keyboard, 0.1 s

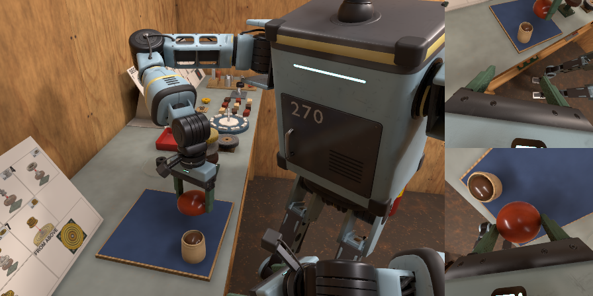R -70 531 660, 0 100 0, -83 0 55, 87. L 64 485 370, -42 70 58, 81 0 59, 95. Base. Camera 638, 0 49 87, 100 -1 0

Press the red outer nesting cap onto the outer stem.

R> a3 r3 s22 x9
